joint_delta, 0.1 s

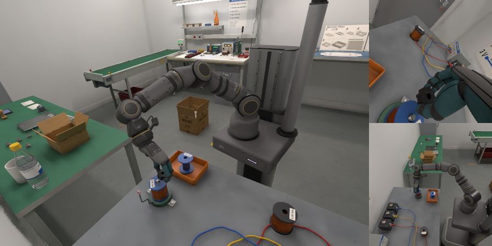R joints 40 50 50 65 2 78 -91, 542 -7 120, 0 0 -100, 3 100 0, 28, tips 13 18 104, 20 59 105, 5 60 105. Torso joints 511. Base. Camera 758 351 539, -58 -64 -51, -70 71 -8

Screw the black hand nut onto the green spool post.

R472557481406474557468485t501520494i499490498m500490497 B500500500
